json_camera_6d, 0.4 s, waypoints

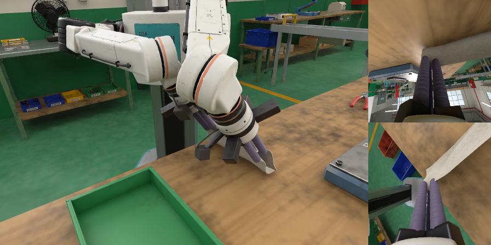R 72 6 660, 52 56 65, 54 37 -76, 9. L 161 67 537, 52 56 65, -55 -38 75, 9. Camera 1198, -3 -89 -46
{"right": {"position": [0.072, 0.006, 0.660], "rotation": [0.666, -0.738, 0.108, 0.538, 0.375, -0.755], "gripper": 0.009}, "left": {"position": [0.161, 0.067, 0.537], "rotation": [-0.661, 0.742, -0.110, -0.545, -0.375, 0.749], "gripper": 0.009}}

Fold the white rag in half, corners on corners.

{"right": {"position": [0.043, 0.044, 0.659], "rotation": [0.666, -0.739, 0.108, 0.540, 0.376, -0.753], "gripper": 0.008}, "left": {"position": [0.132, 0.105, 0.534], "rotation": [-0.661, 0.742, -0.110, -0.544, -0.374, 0.751], "gripper": 0.008}}
